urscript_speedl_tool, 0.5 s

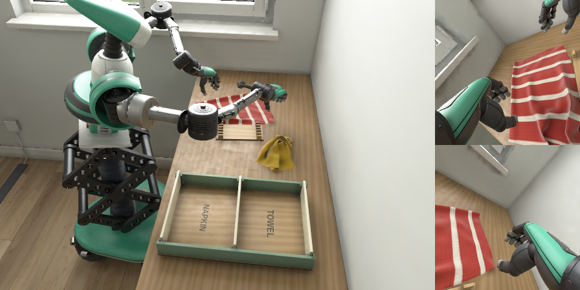R 236 879 1275, 15 96 25, 50 -29 82, 44, tips 15 17 125, 21 76 125, 4 77 125, -12 77 122, -28 79 109. L -30 876 1378, 9 99 6, -78 11 -62, 45, tips 15 -17 124, 21 -76 126, 4 -77 125, -13 -77 122, -28 -79 109. Base. Camera 975, 0 66 75, 100 0 0

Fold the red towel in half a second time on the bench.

speedl(in_tool([0.008, -0.006, 0.012, 0.14, -0.06, 0.38]), a=5) # right
rq_move(137) # right
set_thumb([0.000, 0.000, 0.000]) # right
set_index([0.000, 0.000, 0.000]) # right
set_middle([0.000, -0.002, 0.000]) # right
set_ring([0.000, 0.000, 0.000]) # right
set_little([0.000, 0.000, 0.000]) # right
speedl(in_tool([0.035, -0.103, 0.008, -0.04, 0.03, 0.46]), a=5) # left
rq_move(140) # left
set_thumb([0.000, 0.000, 0.000]) # left
set_index([0.000, 0.000, 0.000]) # left
set_middle([0.000, 0.002, -0.001]) # left
set_ring([0.000, 0.003, 0.000]) # left
set_little([0.000, 0.000, 0.000]) # left
set_base([0.000, 0.000, 0.000])
